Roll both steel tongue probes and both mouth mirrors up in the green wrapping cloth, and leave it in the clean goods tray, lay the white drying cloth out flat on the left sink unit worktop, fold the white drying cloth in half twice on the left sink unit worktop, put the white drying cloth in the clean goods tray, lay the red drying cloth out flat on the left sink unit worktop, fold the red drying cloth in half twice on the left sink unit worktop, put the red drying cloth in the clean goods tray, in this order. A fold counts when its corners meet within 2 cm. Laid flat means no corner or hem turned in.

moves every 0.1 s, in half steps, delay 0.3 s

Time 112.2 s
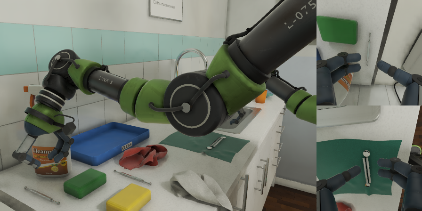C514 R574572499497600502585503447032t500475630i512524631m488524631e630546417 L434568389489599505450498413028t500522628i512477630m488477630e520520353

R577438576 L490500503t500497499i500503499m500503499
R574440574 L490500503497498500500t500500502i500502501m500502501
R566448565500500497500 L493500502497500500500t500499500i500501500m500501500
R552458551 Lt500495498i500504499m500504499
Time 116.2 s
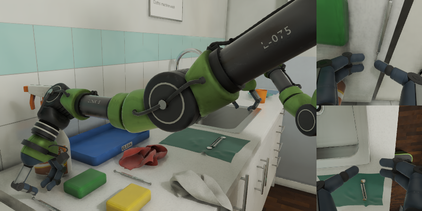C514 R596567521501600500585499447039t500471630i512527631m488527631e628554438 L427589392491600501451496413018t500518629i512483631m488483631e512521358

L517496475498502493500
L529496460495504491500t500498499i500502499m500502499
L537494450494504488500t500500501i500501500m500501500
L541500448495504491500t500498499i500502499m500502499
L542504454496502492500t500496498i500503499m500503499
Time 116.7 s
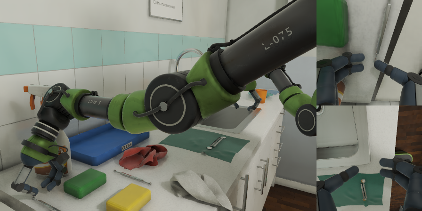C514 R596567521501600500585499447039t500471630i512527631m488527631e628554438 L429588391492600500451496413018t500518629i512483631m488483631e513524356

L537510466t500499500i500500501m500500501
L529508477t500501501i500499501m500499501
L518506486
hold
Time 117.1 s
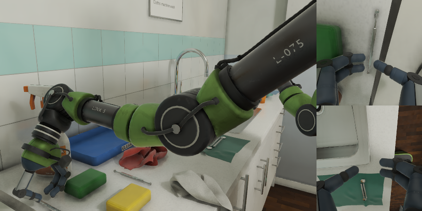C514 R597567521501600500585499447039t500471630i512527631m488527631e628554438 L435589383498600497449497414013t500515628i512485630m488485630e519532351

hold
hold
hold
hold
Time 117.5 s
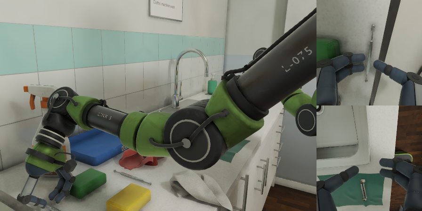C514 R596567521501600500585499447039t500471630i512527631m488527631e628554438 L438590381498600497449497414016t500517629i512484631m488484631e520534350

L503506500500502500500
L502512501
L502514501
L500512500502502501500
L501508498
hold
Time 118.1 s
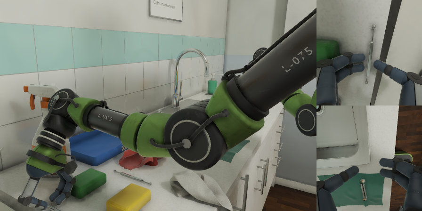C514 R596567521501600500585499447039t500471630i512527631m488527631e628554438 L438591381498600497448496415016t500517629i512484631m488484631e520534350

hold
hold
hold
hold
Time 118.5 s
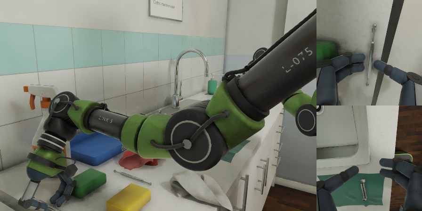C514 R596567521501600500585499447039t500471630i512527631m488527631e628554438 L438593381498600497447497415016t500517629i512484631m488484631e521534350

hold
L500500497
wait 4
L501502498
L501506498497500500500
L501508498
L501506498
hold
hold
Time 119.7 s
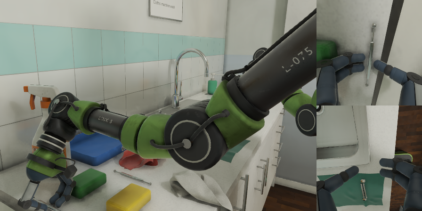C514 R597567521501600500585500447039t500471630i512527631m488527631e628554438 L438593381498600497448496415015t500517629i512484631m488484631e520533351

R500498497
L502506497
hold
Lt500500501
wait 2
Lt500496500i500505500m500505500
hold
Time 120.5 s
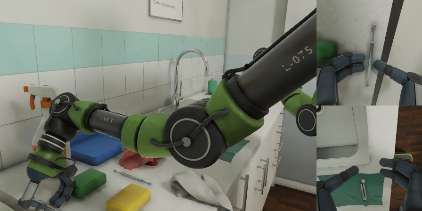C514 R597567521500600500585499447039t500471630i512527631m488527631e628554438 L437593381497600496447495415015t500516629i512484630m488484630e520533351

L502508497t500495500
Lt500496500i500505500m500505500
L502506497t500496501i500504501m500504501
Lt500501501i500500501m500500501
Lt500499499i500500499m500500499
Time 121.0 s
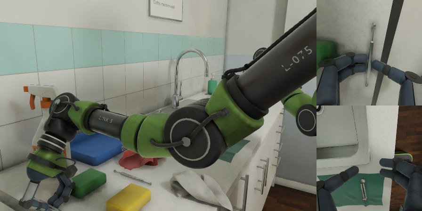C514 R597567521501600500585499447039t500471630i512527631m488527631e628554438 L437593381497600496447495415006t500512629i512489630m488489630e520533351

Lt500497498i500502498m500502498
Lt500495497i500503498m500503498
Lt500496498
hold
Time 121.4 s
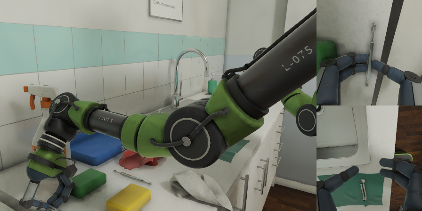C514 R597567521501600500585499447039t500471630i512527631m488527631e628554438 L437593381497600496447495415005t500512628i512490630m488490630e520533351

hold
L502502497
L502498497
L502492497
L502486497
L502478497
L502476497
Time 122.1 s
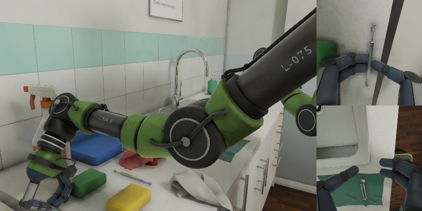C514 R596567521501600500585499447039t500471630i512527631m488527631e628554438 L437593381498600496447496415004t500511628i512490630m488490630e520533351

L502482497
hold
hold
hold
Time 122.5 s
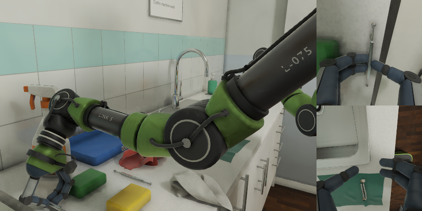C514 R597567521501600500585499447039t500471630i512527631m488527631e628554438 L438590381498600496447496415004t500511628i512490630m488490630e521534351

L502488497
L504478495500502500500
L504468495500504500500
L505462497500506500500
L511462499500508500500
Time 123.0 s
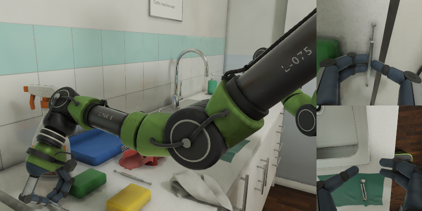C514 R596567521501600500585499447039t500471630i512527631m488527631e628554438 L438589381498600496447496415004t500511628i512490630m488490630e521534350

L518462504500512500500
L527468511500514500500
L536472519500518500500
L554478532500522500500
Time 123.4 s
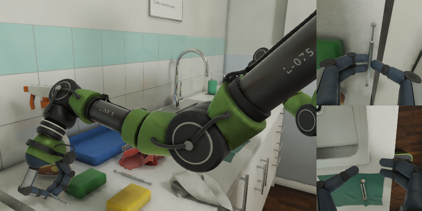C514 R597567521501600500585499447039t500471630i512527631m488527631e628554438 L439583381498600496444495417004t500511628i512490630m488490630e522535350

L568484543500528500500
L580488550500532500500
L586488555500534500500
L589488558501536498500
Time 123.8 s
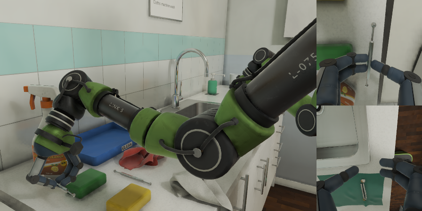C514 R596567521501600500585499447039t500471630i512527631m488527631e628554438 L445579385497600496436495423004t500511628i512490630m488490630e528539350

L592488560501536498500
L594490562501536498500
L594492564500536500500
L592494568500536500500
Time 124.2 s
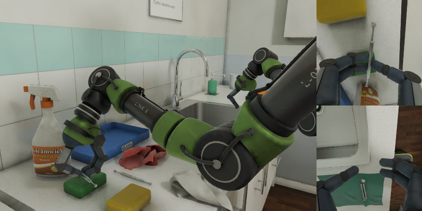C514 R597567521501600500585499447039t500471630i512527631m488527631e628554438 L459577394496600497422495437004t500511628i512490630m488490630e537544350

L592496570500536500500
L593496573501536498500
L594498577501538498500
L595498580501538498500
